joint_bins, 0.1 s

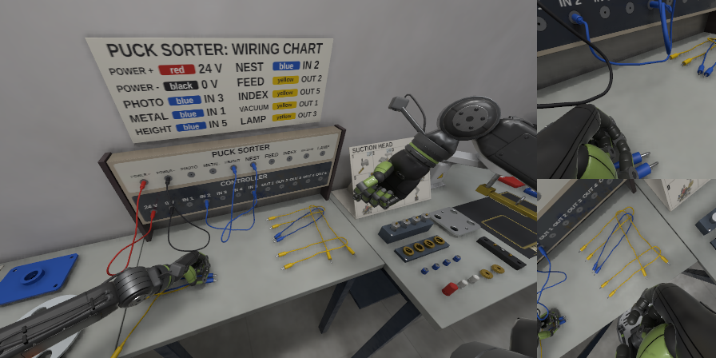R joints 120 90 -95 116 118 -89 106, 352 -298 329, -4 87 -49, 37 -44 -82, 14, tips 17 27 106, 17 67 108, 7 43 74, -10 40 66, -21 40 59. L joints 58 47 -90 103 45 -27 68, 459 65 5, -14 -51 -85, -96 26 0, 0, tips 19 -42 103, 19 -51 106, 6 -44 71, -10 -40 63, -21 -39 57. Torso joints 474. Base. Head -17 36. Camera 106 -27 608, 77 -24 -59, -29 -96 0

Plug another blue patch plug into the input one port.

128 128 128 128 128 128 128 37 128 128 128 128 128 128 128 128 128 128 128 128 128 128 128 134 129 124 131 129 127 132 0 127 129 129 128 128 128 128 128 128 128 128 128 128 127 127 128 128 128 128 128 128
